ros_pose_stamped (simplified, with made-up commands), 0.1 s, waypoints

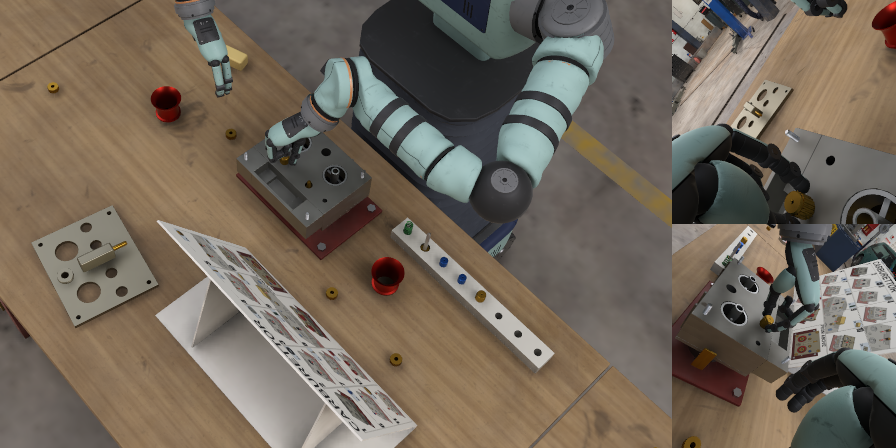R 476 -173 966, -1 1 -100, 36 93 0, 54, tips 13 6 105, 18 73 105, 3 72 105. L 478 4 916, 0 0 -100, -92 40 0, 1, tips 2 -29 104, 24 -48 105, 6 -38 58. Base. Camera 1048 630 2143, -38 -33 -86, -73 68 6
right_pose: {position: {x: 0.4759, y: -0.1729, z: 0.9658}, orientation: {x: -0.181, y: -0.984, z: -0.002, w: 0.004}}
right_gripper: {position: 0.0542}
right_thumb: {thumb_x: 0.0128, thumb_y: 0.0057, thumb_z: 0.1047}
right_index: {index_x: 0.0178, index_y: 0.0725, index_z: 0.1055}
right_middle: {middle_x: 0.0030, middle_y: 0.0724, middle_z: 0.1049}
left_pose: {position: {x: 0.4784, y: 0.0037, z: 0.9165}, orientation: {x: -0.550, y: 0.835, z: -0.001, w: 0.001}}
left_gripper: {position: 0.0011}
left_thumb: {thumb_x: 0.0025, thumb_y: -0.0294, thumb_z: 0.1039}
left_index: {index_x: 0.0237, index_y: -0.0484, index_z: 0.1054}
left_middle: {middle_x: 0.0056, middle_y: -0.0376, middle_z: 0.0584}
base: {forward: 0.0000, left: 0.0000, turn_left: 0.000}

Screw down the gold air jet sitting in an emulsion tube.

right_pose: {position: {x: 0.4757, y: -0.1729, z: 0.9660}, orientation: {x: -0.185, y: -0.983, z: -0.003, w: 0.000}}
right_gripper: {position: 0.0552}
right_thumb: {thumb_x: 0.0121, thumb_y: 0.0051, thumb_z: 0.1046}
right_index: {index_x: 0.0177, index_y: 0.0729, index_z: 0.1054}
right_middle: {middle_x: 0.0031, middle_y: 0.0723, middle_z: 0.1048}
left_pose: {position: {x: 0.4780, y: 0.0032, z: 0.9174}, orientation: {x: -0.550, y: 0.835, z: -0.001, w: 0.001}}
left_gripper: {position: 0.0045}
left_thumb: {thumb_x: 0.0031, thumb_y: -0.0259, thumb_z: 0.1041}
left_index: {index_x: 0.0235, index_y: -0.0512, index_z: 0.1057}
left_middle: {middle_x: 0.0056, middle_y: -0.0377, middle_z: 0.0571}
base: {forward: 0.0003, left: -0.0001, turn_left: 0.000}
